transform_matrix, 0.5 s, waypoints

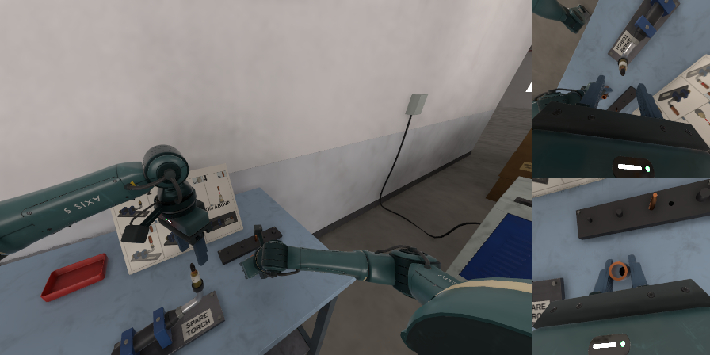R 497 -144 36, 58 11 -80, 20 -98 1, 26. L 429 10 243, -1 -2 -100, 83 56 -2, 56. Base. Camera 113 -35 573, 82 -34 -46, -39 -92 0
right matrix: 0.787 0.196 0.584 0.497 0.161 -0.981 0.112 -0.144 0.595 0.005 -0.804 0.036; gripper: 0.026
left matrix: -0.556 0.831 -0.008 0.429 0.831 0.556 -0.020 0.010 -0.012 -0.018 -1.000 0.243; gripper: 0.056
base: 0.000 0.000 0.000

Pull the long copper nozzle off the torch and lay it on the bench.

right matrix: 0.788 0.196 0.584 0.497 0.161 -0.981 0.112 -0.144 0.595 0.006 -0.804 0.036; gripper: 0.055
left matrix: -0.557 0.831 -0.008 0.424 0.830 0.557 -0.020 0.018 -0.013 -0.018 -1.000 0.225; gripper: 0.022
